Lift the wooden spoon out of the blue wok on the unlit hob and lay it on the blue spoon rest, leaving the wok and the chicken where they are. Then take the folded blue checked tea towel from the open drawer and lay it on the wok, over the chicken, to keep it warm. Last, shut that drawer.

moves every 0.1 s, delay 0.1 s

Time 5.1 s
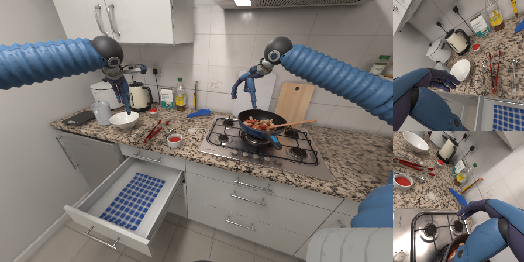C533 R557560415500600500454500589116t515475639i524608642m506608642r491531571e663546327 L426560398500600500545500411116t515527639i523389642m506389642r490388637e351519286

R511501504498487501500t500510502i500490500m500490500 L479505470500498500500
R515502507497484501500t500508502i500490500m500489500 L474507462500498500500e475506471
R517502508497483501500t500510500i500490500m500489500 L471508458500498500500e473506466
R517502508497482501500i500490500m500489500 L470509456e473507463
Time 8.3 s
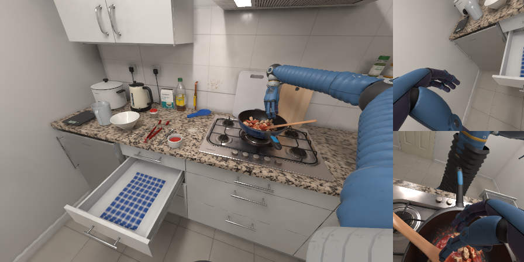C533 R616591444533594490436514424047t515511644i524572642m506572642r491531571e641533353 L351587291500600500559500419116t515527639i523389642m506389642r490388637e322550156

R507513501500495499500
R503506500500497499500
hold
R500498498
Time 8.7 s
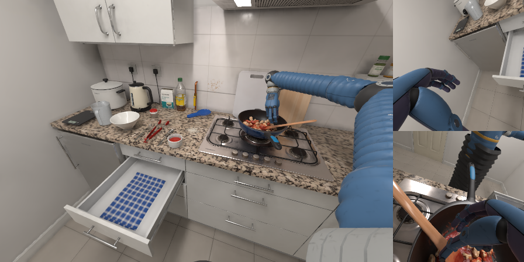C533 R620598445535593492443515419047t515511644i524572642m506572642r491531571e639534354 L351587291500600500559500419116t515527639i523389642m506389642r490388637e322550156

hold
hold
hold
R499497498
R499495498 L499498497
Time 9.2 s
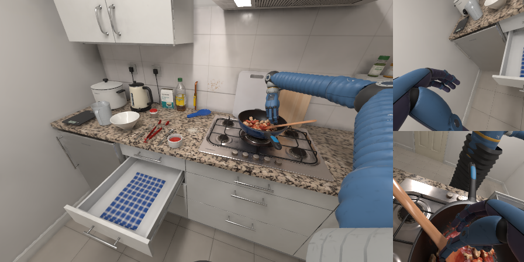C533 R620598445536593492444515419047t515511644i524572642m506572642r491531571e640534354 L351587291500600500559500419116t515527639i523389642m506389642r490388637e322550156

R499495497
hold
hold
R499498499
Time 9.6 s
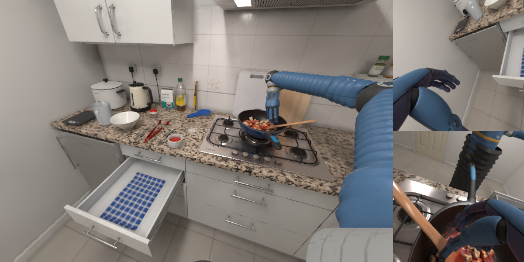C533 R620598445536593492443515419047t515511644i524572642m506572642r491531571e640534354 L351587291500600500559500419116t515527639i523389642m506389642r490388637e322550156

hold
R500499498
R502502498500501500500
R504507497
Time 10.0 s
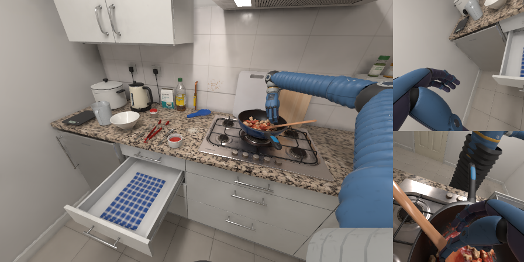C533 R620598445536593492443515419047t515511644i524572642m506572642r491531571e640535354 L351587291500600500559500419116t515527639i523389642m506389642r490388637e322550155

R505511496500501500500
R507514495500501500500
R508516495500501499500
R508516495500502499500e501503499
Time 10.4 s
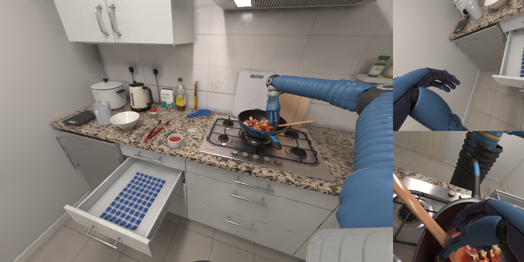C533 R622604444536593491442515420047t515511644i524572642m506572642r491531571e641537353 L351587291500600500559500419116t515527639i523389642m506389642r490388637e322550155

R507514495
R505509496500501500500
R503506496
hold
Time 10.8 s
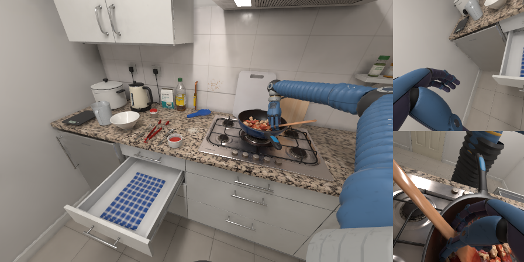C533 R625610443536593490441515421047t515511644i524572642m506572642r491531571e642538352 L351586291500600500559500419116t515527639i523389642m506389642r490388637e322550155

hold
R499498499
hold
hold
